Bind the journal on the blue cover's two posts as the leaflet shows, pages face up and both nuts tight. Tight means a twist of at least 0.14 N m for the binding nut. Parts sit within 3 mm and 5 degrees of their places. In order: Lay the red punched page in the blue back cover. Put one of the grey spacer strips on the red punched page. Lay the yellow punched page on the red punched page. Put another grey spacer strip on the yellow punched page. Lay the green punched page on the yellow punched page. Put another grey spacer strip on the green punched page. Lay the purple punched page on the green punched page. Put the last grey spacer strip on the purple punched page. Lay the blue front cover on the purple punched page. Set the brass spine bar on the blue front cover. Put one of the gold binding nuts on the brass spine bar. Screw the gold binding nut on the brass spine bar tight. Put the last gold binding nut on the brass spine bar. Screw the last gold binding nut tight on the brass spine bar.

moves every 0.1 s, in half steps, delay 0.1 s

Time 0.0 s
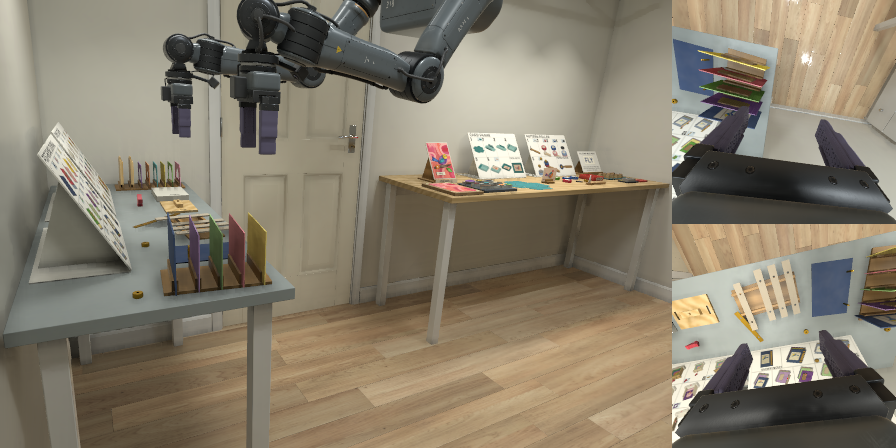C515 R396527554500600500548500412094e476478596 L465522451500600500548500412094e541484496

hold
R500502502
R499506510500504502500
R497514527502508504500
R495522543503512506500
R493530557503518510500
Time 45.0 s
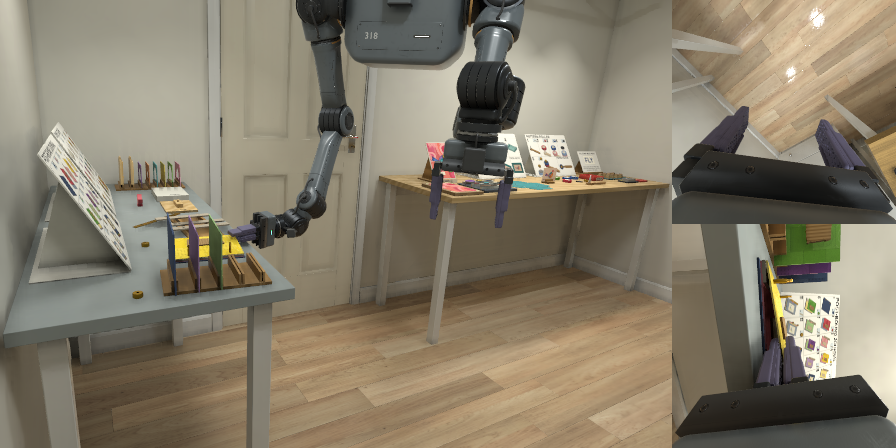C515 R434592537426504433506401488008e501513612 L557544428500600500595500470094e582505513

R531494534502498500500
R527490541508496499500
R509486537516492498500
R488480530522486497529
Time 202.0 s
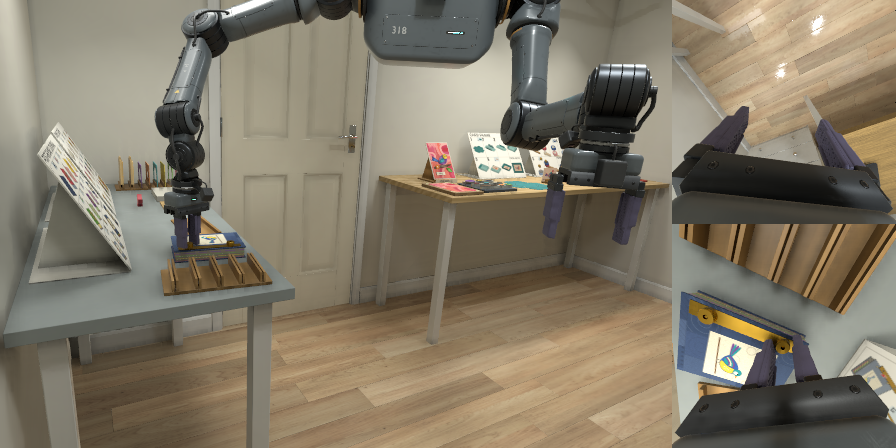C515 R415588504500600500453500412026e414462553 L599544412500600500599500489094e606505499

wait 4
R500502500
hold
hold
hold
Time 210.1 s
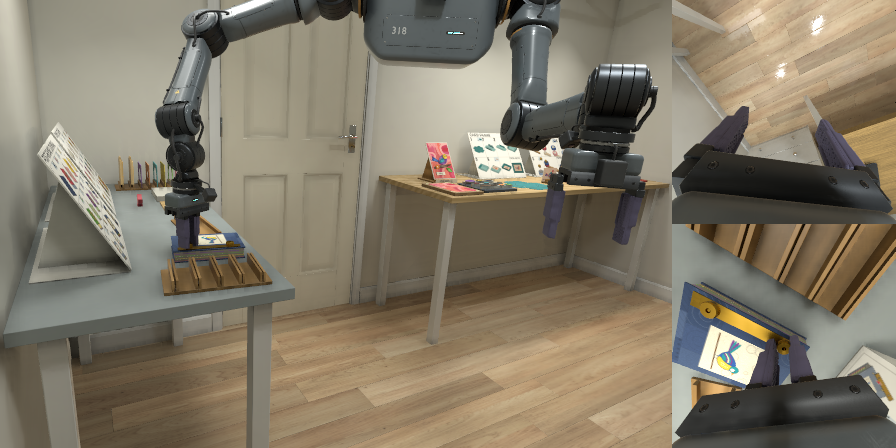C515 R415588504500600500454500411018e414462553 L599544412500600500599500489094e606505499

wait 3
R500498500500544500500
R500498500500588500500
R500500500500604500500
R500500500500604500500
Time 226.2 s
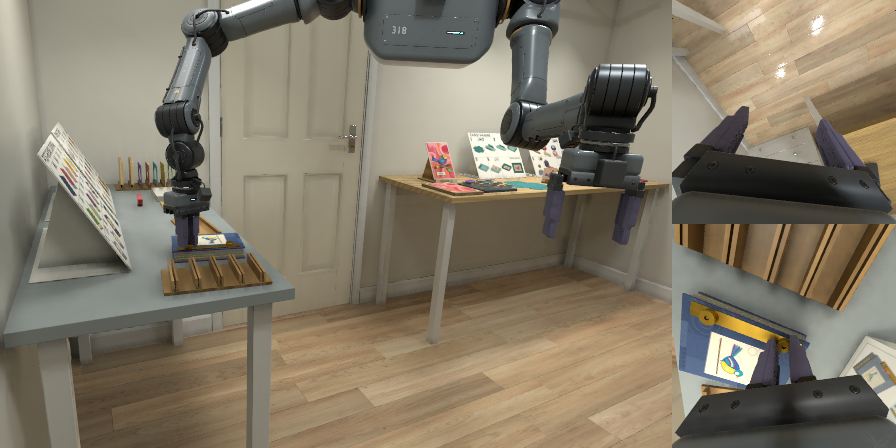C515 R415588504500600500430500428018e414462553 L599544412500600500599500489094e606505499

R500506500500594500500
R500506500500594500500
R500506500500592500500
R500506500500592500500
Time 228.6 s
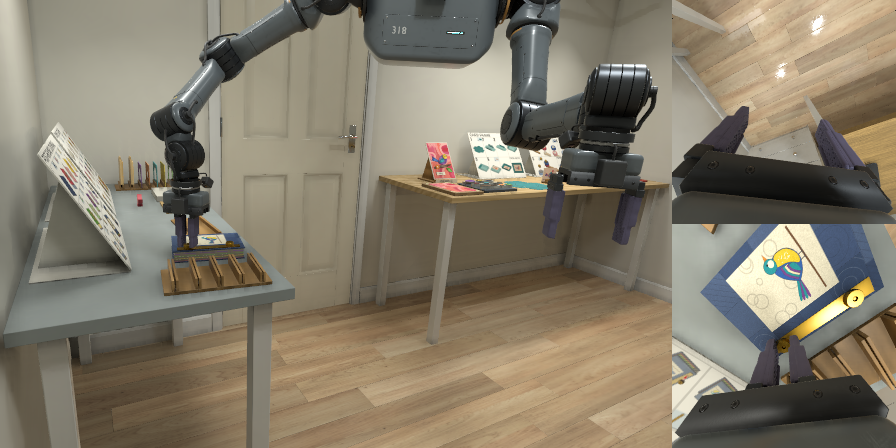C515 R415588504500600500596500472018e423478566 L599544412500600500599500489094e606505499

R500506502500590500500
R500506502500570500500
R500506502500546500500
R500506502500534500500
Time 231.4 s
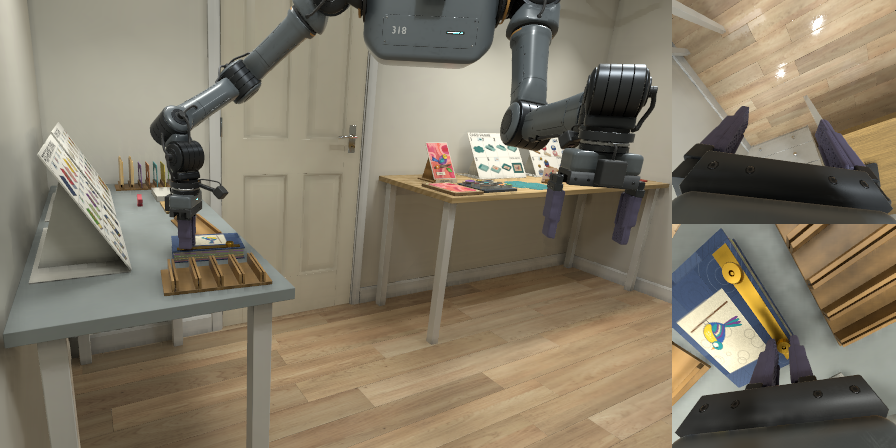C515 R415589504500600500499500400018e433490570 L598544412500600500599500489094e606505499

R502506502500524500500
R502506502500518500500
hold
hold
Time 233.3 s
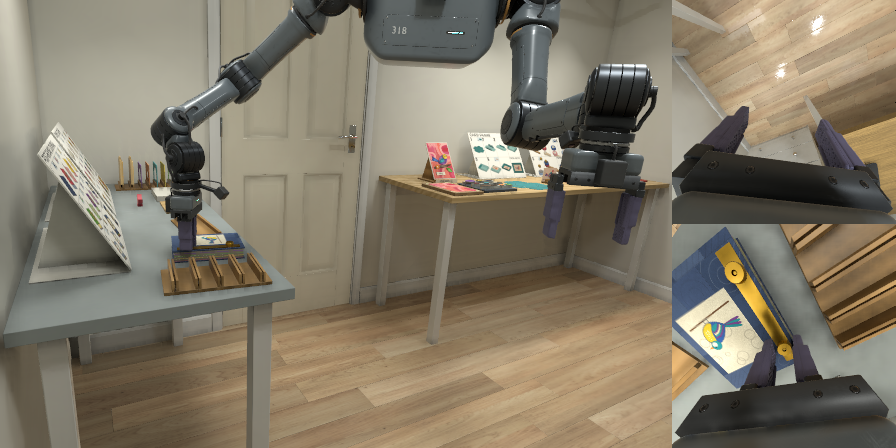C515 R415590505500600500523500403026e430487569 L599544412500600500599500489094e606505499

R500500500500396500500
R500500500500396500500
R500500500500396500500
R500500500500396500500
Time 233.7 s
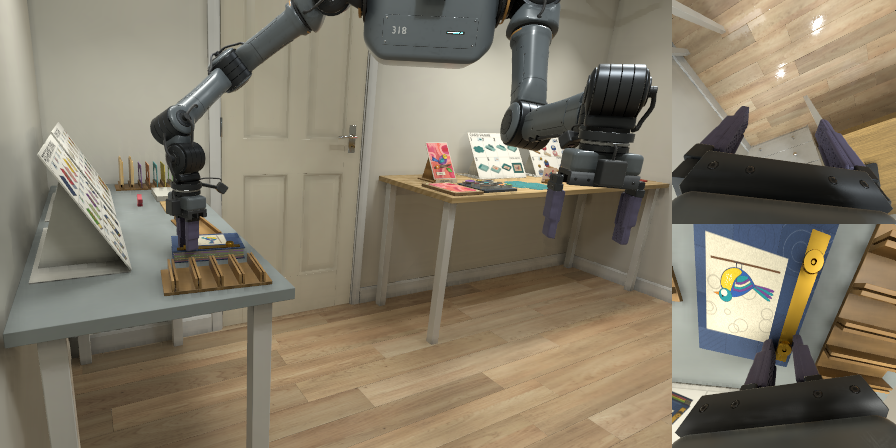C515 R415590504500600500586500449026e424480566 L599544412500600500599500489094e606505499

R498502502500396500500
R500502500500396500500
R500502500500396500500
R500502502500396500500
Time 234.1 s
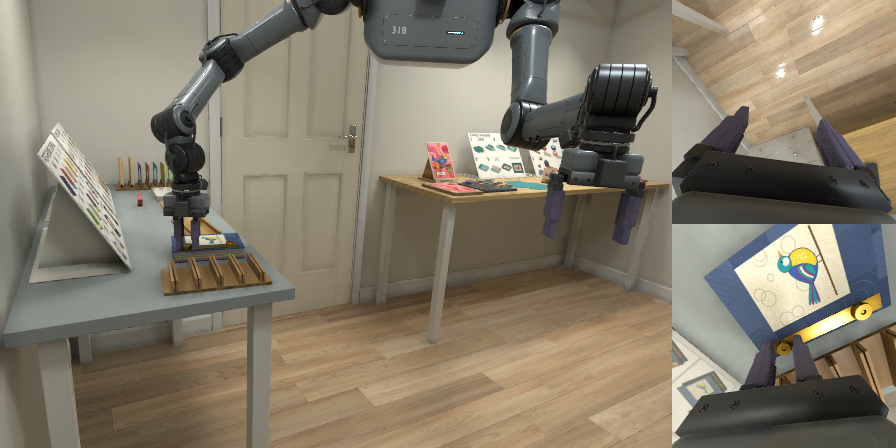C515 R415590504500600499597500525026e420475563 L599544412500600500599500489094e606505499

R500502502500396500500
R501502504500394500500
R500502500500394500500
R500502500500396500500
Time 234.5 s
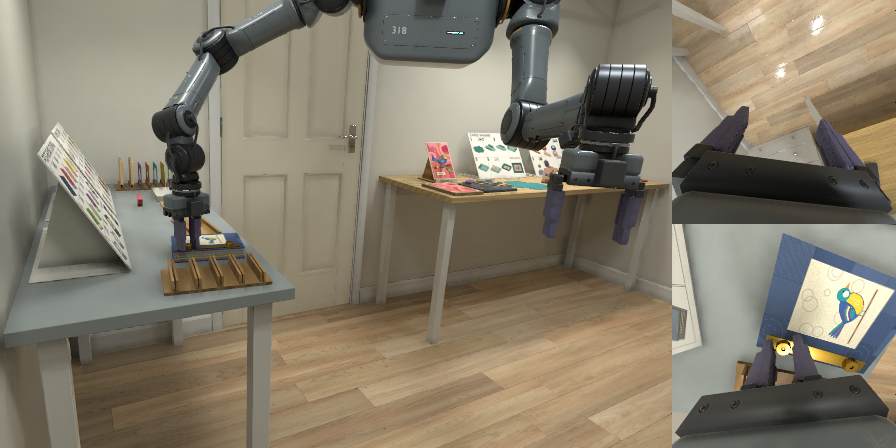C515 R415590504500600500549500587026e418471560 L598544412500600500599500489094e606505499

R502502500500396500500
R502502502500396500500
R500502500500396500500
R498502500500396500500
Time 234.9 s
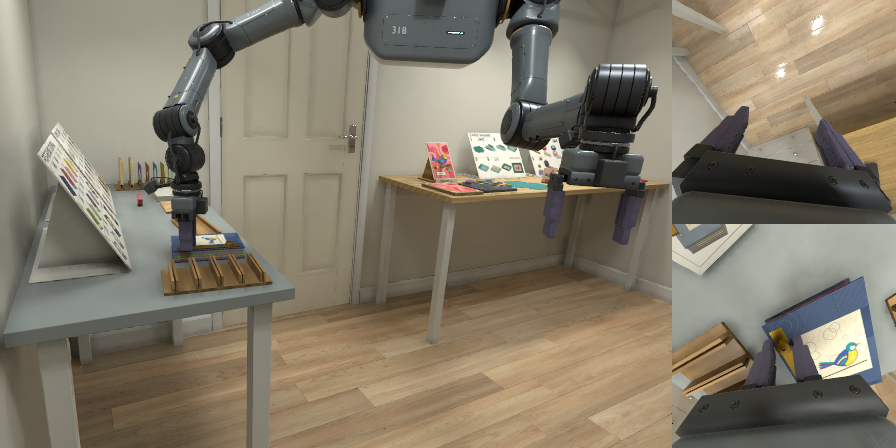C515 R415590504500600500472500596026e416468557 L599544412500600500599500489094e606505499

R498498500500426500500
R500498500500470500500
R500500500500494500497
R500500500500500500490
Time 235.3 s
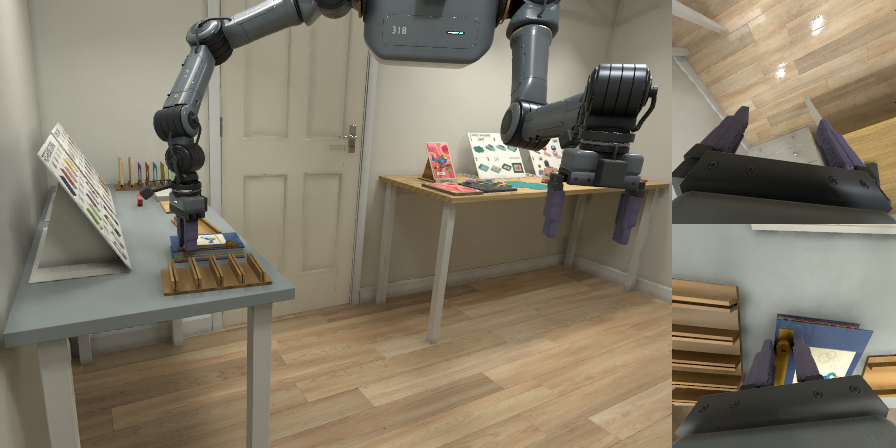C515 R415590504500600501434500575027e416467556 L599544412500600500599500489094e606505499

R500500500500500500490
R500500500500500500490
hold
R500500500500500500490
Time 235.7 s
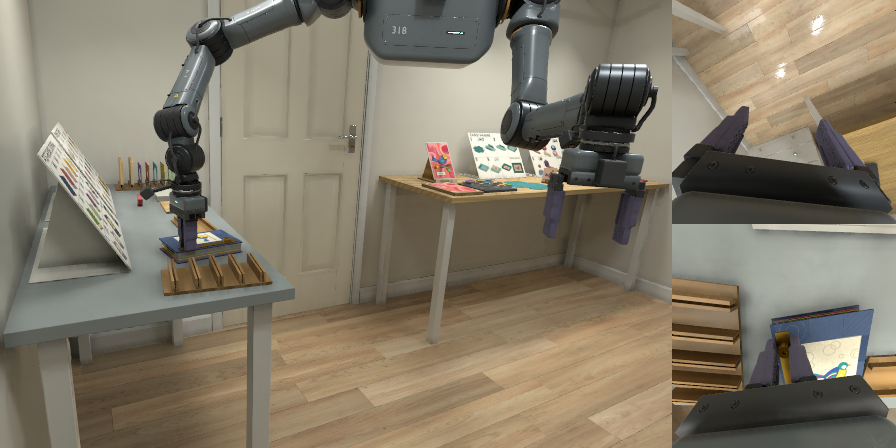C515 R415590504500600501434499575019e416467556 L599544412500600500599500489094e606505499

R502500498500500498490
R502500498500500498490
hold
R500500500
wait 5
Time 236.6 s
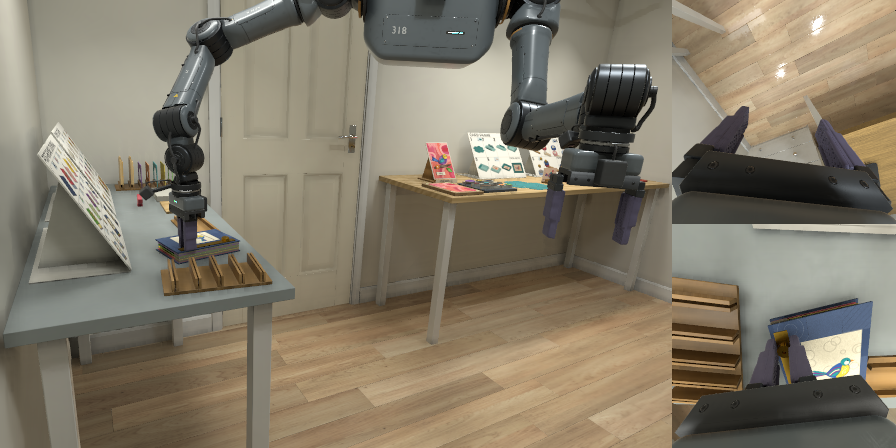C515 R415590504501600501434500575018e416467556 L599544412500600500599500489094e606505499

hold
R502500498
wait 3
R500502498
R500504498
R500506498498512500500
R500506500498528500500
R502506502500538500500
R502506502500542500500
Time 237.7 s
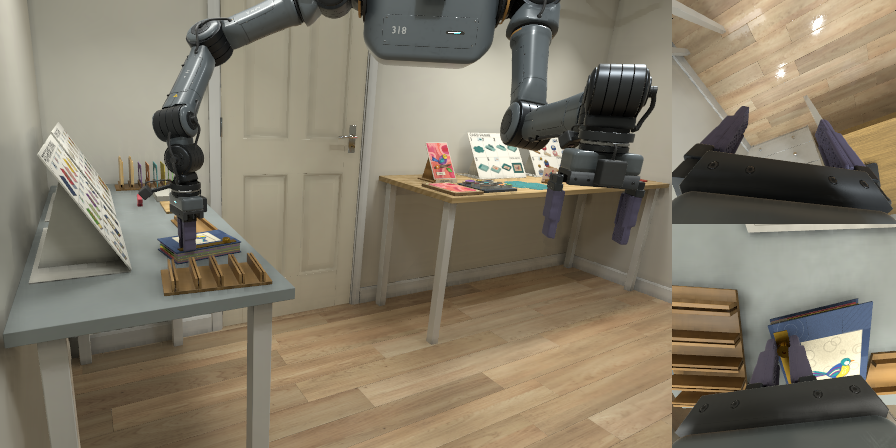C515 R415590504501600500444500583018e416467556 L598544412500600500599500489094e606505499

R500506502500534500500
R501508504500522500500
R501506504500516500500
R501506504500516502500
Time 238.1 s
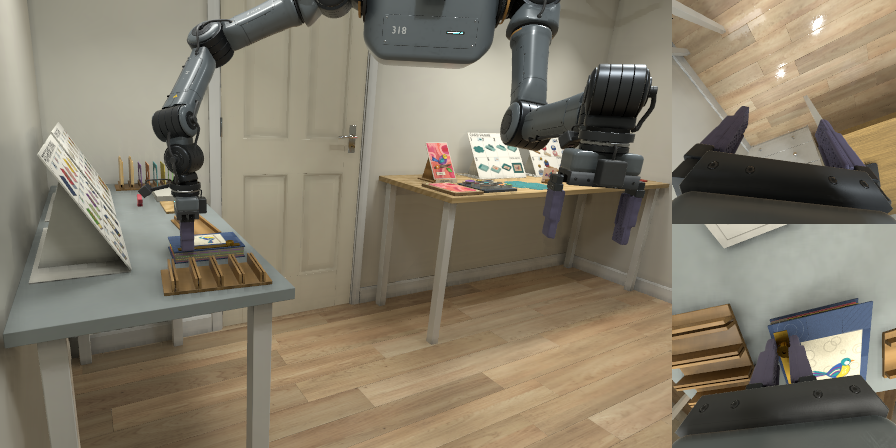C515 R415590503501600500463500593018e416468557 L599544412500600500599500489094e606505499

R501508504500516502500
R502508504500514500500
R502500500500500500500
hold
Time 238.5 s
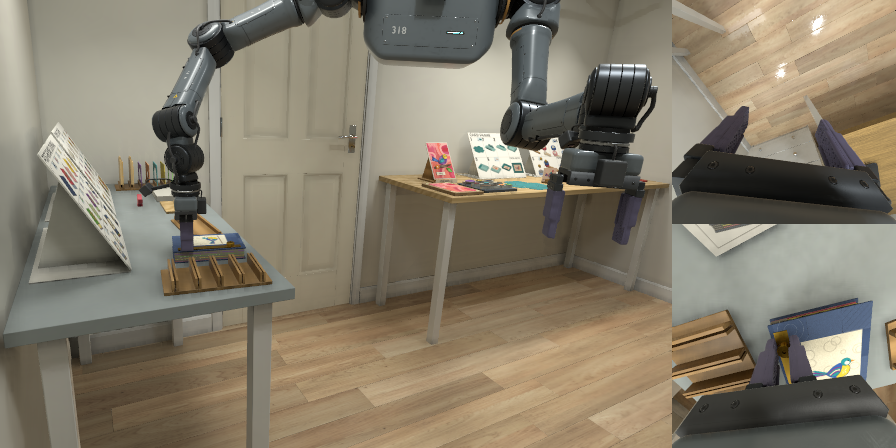C515 R415590503500600500471500596018e416468557 L598544412500600500599500489094e606505499

hold
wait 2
R500500502500500500514
R500500500500500500508
hold
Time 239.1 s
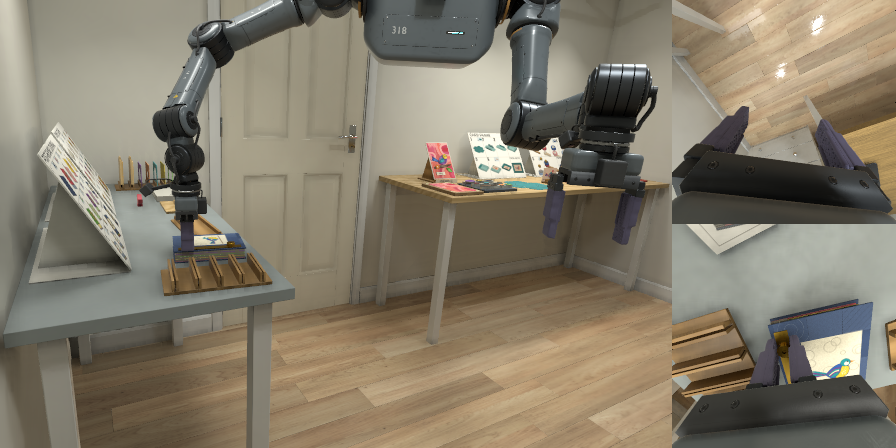C515 R415590503500600500469500595018e416468557 L599544412500600500599500489094e606505499

hold
hold
R500500502500476500500
R500500502500438500500
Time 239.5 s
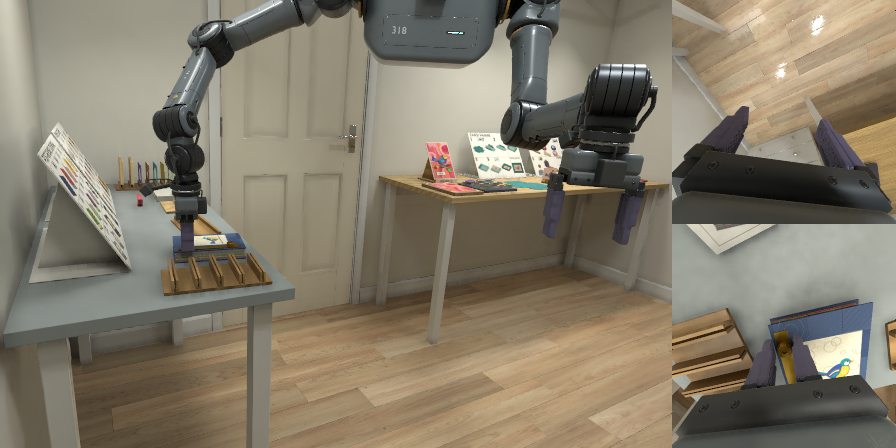C515 R415590503500600500462500592026e416468557 L599544412500600500599500489094e606505499

R500498500500414500500
R500496500500410500500
R498496500500408500497
R500498500500408500500
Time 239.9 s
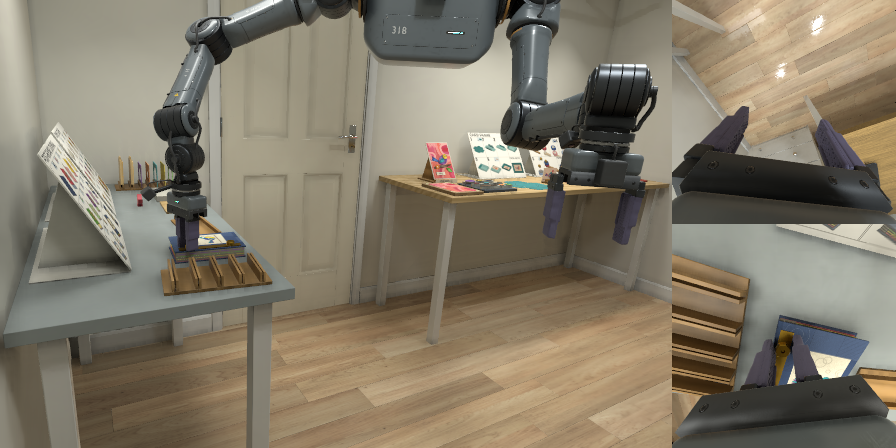C515 R415589504500600500412500548026e415466555 L599544412500600500599500489094e606505499

R500498500500434500500
R500500500500470500500
hold
R500500500500500500474
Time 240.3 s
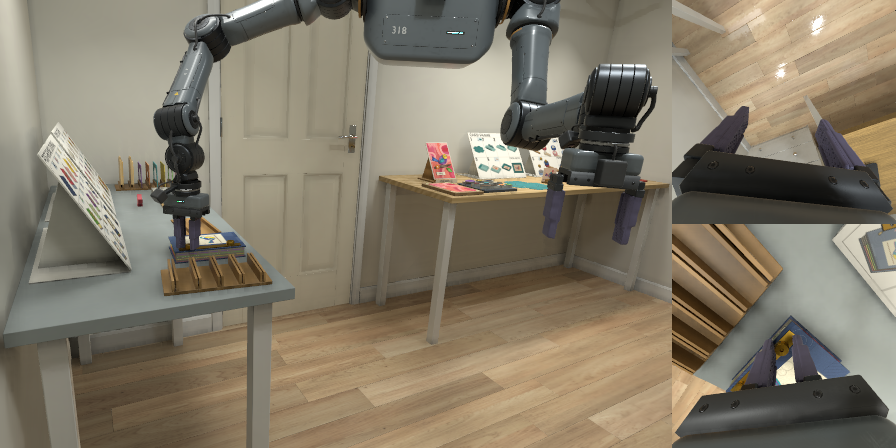C515 R415589504500600501402500519025e415465554 L599544412500600500599500489094e606505499

hold
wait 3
R500502500
R500504500500504500500
R500506500500518500500
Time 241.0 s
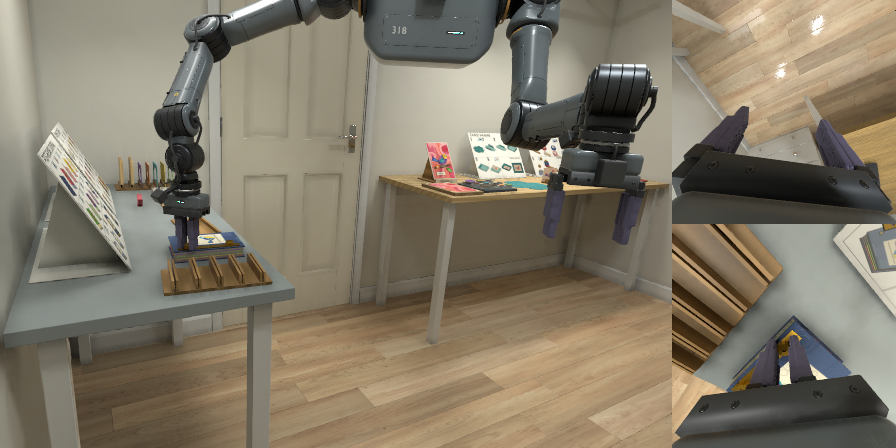C515 R415589504500600501402500520018e415465554 L599544412500600500599500489094e606505499

R500508500500534500500
R500506500500540500500
R500504500500538500500
R500506500500528500500
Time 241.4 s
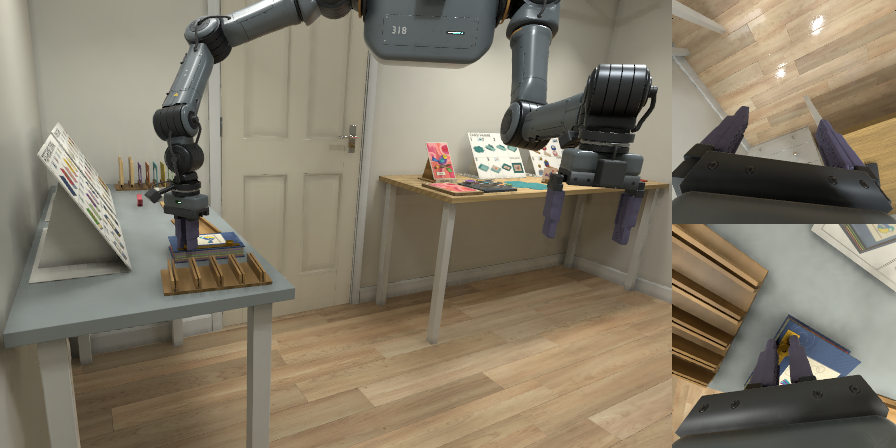C515 R415589503500600501411500545018e415466555 L599544412500600500599500489094e606505499

R502506500500520500500
R502506502498516500500
R502506502498514500500
R502506502500514500500
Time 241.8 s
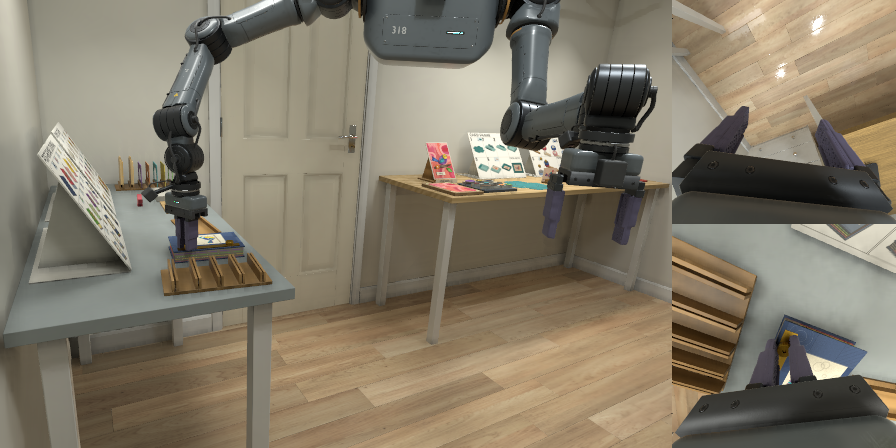C515 R415590503500600500417500555019e415466555 L599544412500600500599500489094e606505499

R502506502502518500500
R502506502500526500500
R502506502500536500500
R502506502500540500500
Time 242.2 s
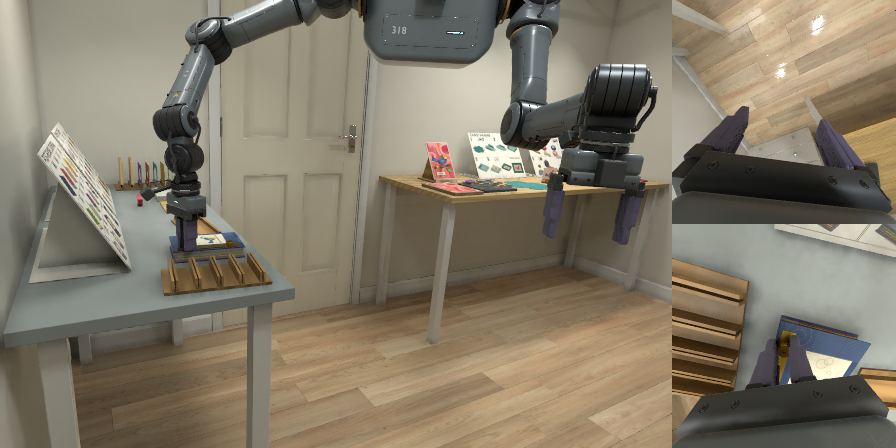C515 R415590503500600500429500570018e416467556 L599544412500600500599500489094e606505499

R502506502500538500500
R502506502500528500500
R502506502500520500500
R500500500500492500500
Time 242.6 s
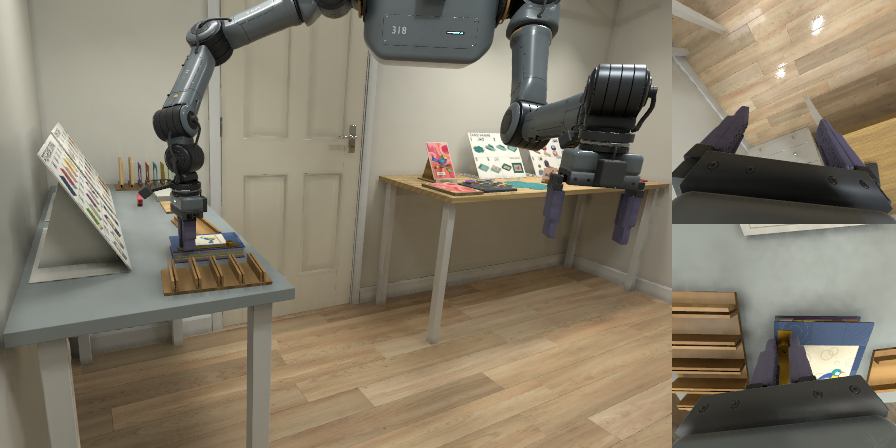C515 R415590504500600500444500583018e416467556 L599544412500600500599500489094e606505499

hold
hold
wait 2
R500502500500504500500
R500506500500508500500
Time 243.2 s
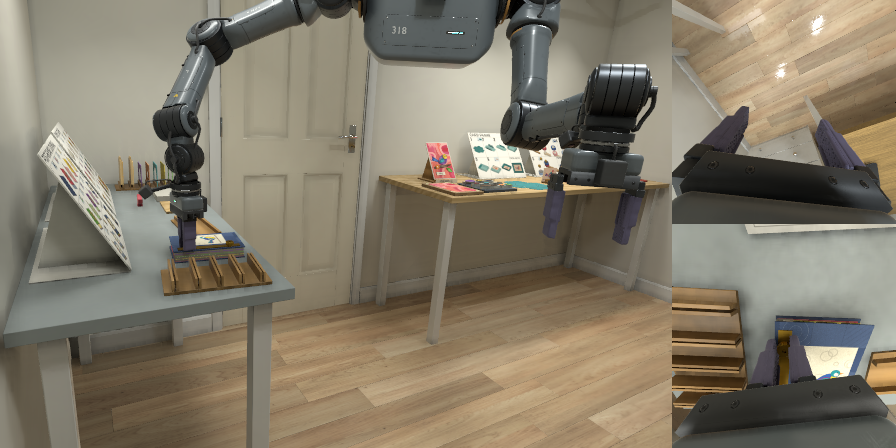C515 R415590503500600500439500580018e416467556 L599544412500600500599500489094e606505499

R500508500500514500500
R500508500500520500500
R502508500500520500500
R502508502500514500500
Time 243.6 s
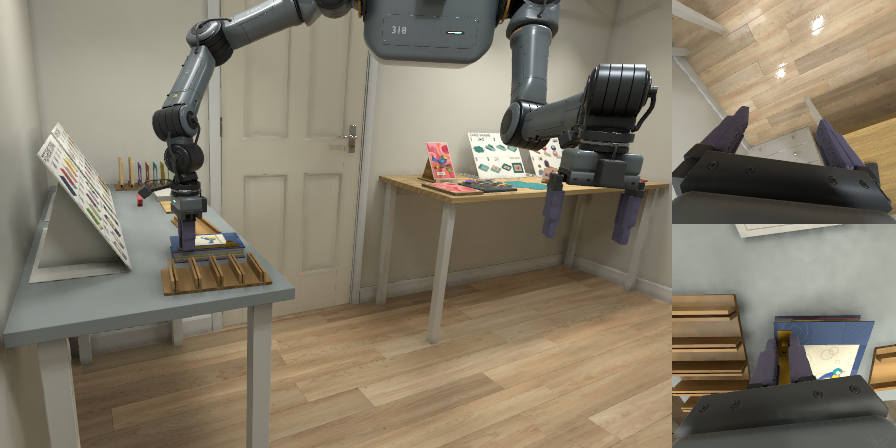C515 R415590503500600500448500585018e416468556 L598544412500600500599500489094e606505499

R500508502500512500500
R502500500500500500500
hold
hold
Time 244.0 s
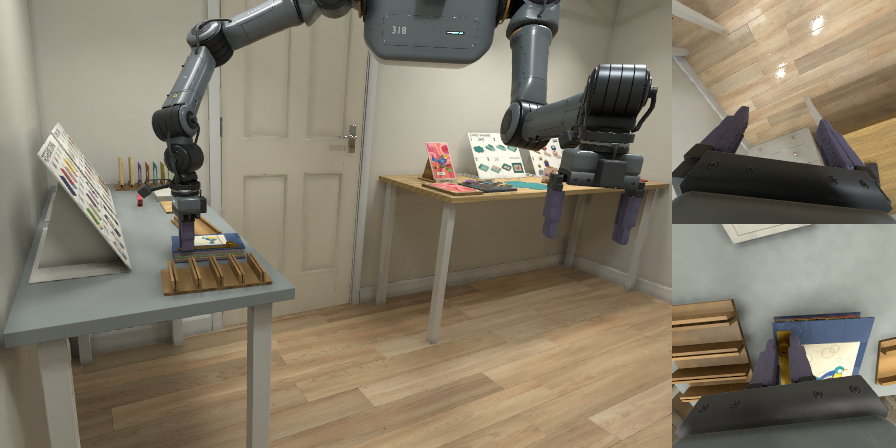C515 R415590503500600500451500587018e416468556 L599544412500600500599500489094e606505499

hold
hold
R500500500500498500514
R500500500500498500508
R500500500500500500500
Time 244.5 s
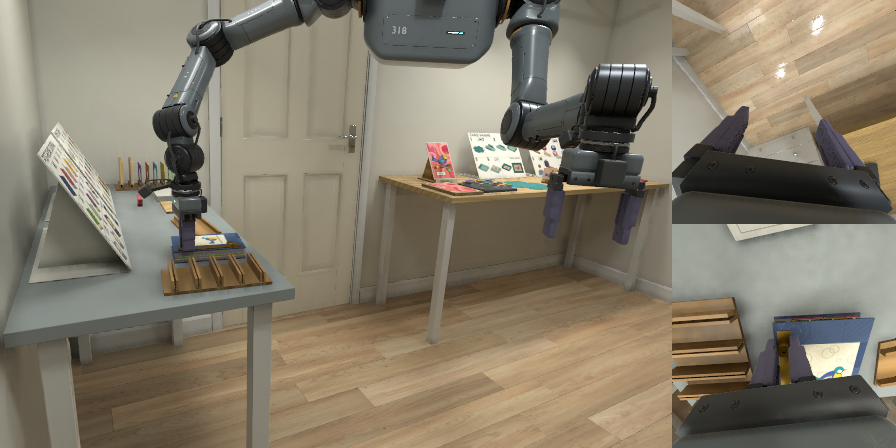C515 R415590503500600500450500587022e416467556 L599544412500600500599500489094e606505499

hold
hold
hold
hold
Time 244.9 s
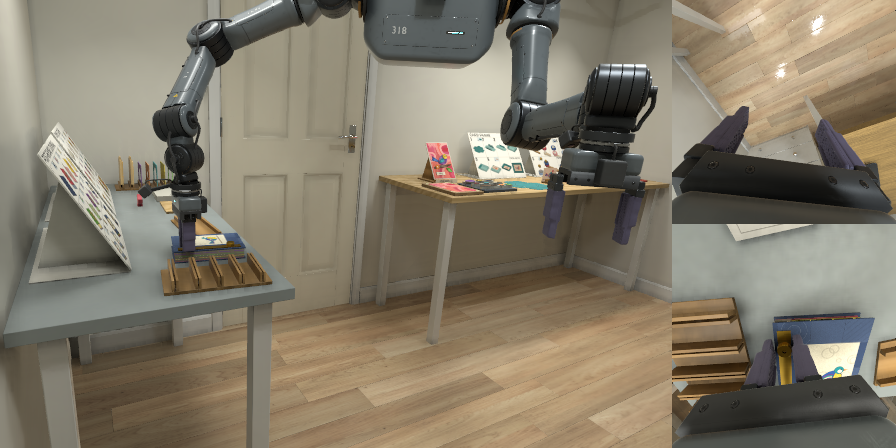C515 R415590503500600500450500587026e416467556 L599544412500600500599500489094e606505499

R502498504
R505496505500500500474
R504496503
hold
hold
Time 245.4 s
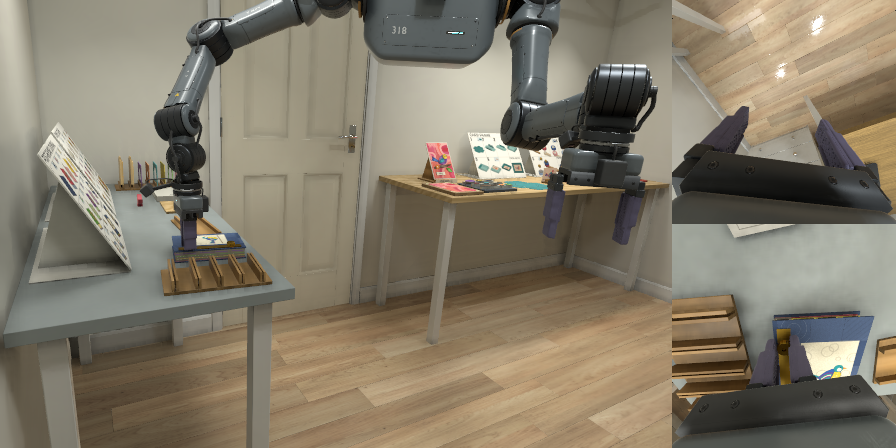C515 R416589504500600500450500587018e416467557 L599544412500600500599500489094e606505499

hold
hold
hold
hold
R498498498
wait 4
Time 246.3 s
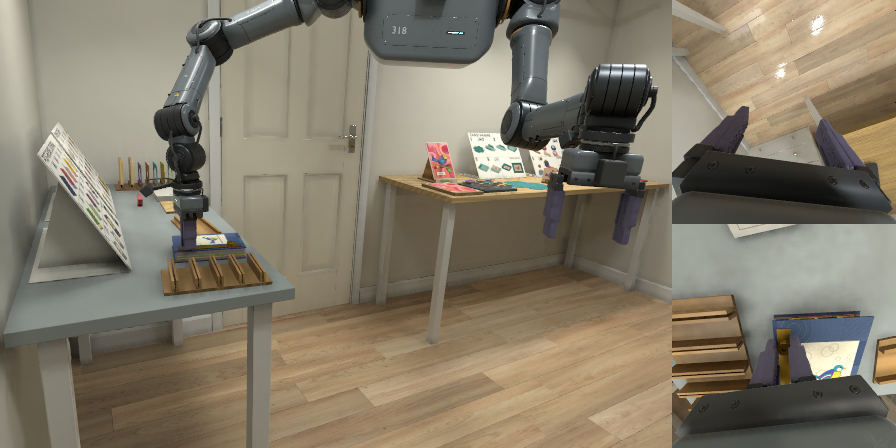C515 R416589504500600500450500587018e416467557 L599544412500600500599500489094e606505499

R500498500500506500500
R500500500500512500500
R500502500500516500500
R500502498500516500500
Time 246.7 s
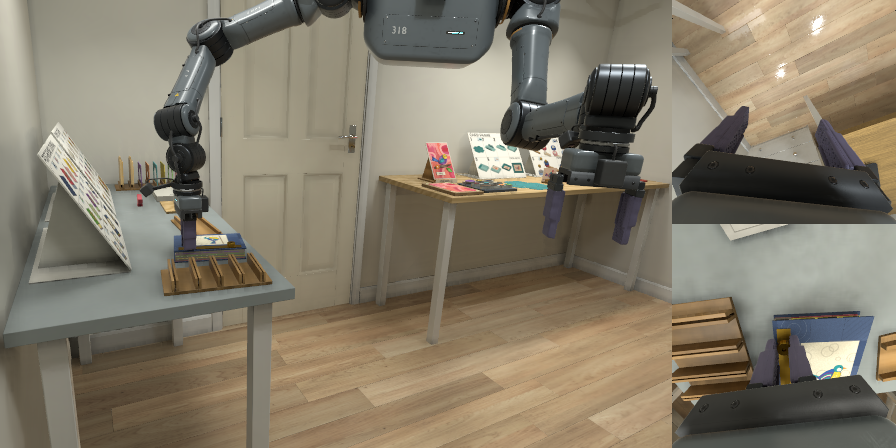C515 R416589504500600500457500590018e416467557 L599544412500600500599500489094e606505499

R500502498500516500500
R500504500500516500500
R500504502500512500500
R500502502500508500500
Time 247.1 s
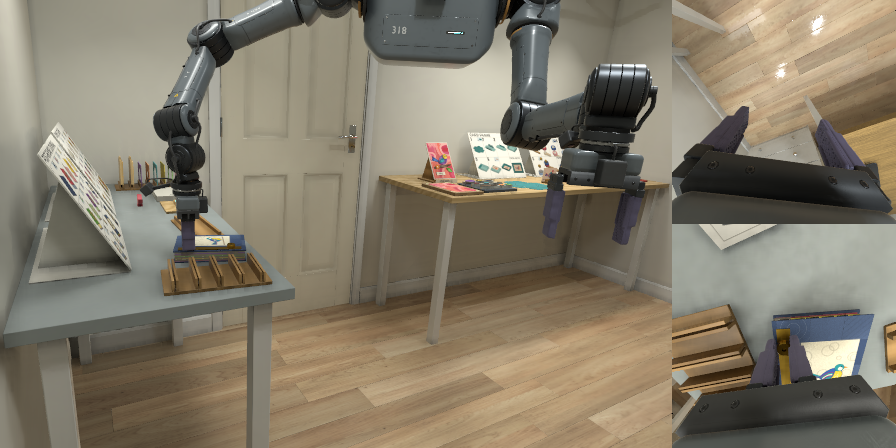C515 R415589503500600500466500594018e416468557 L599544412500600500599500489094e606505499

R500502502500506500500
R500504502500506500500
R500504502502506500500
R500502502502506500500
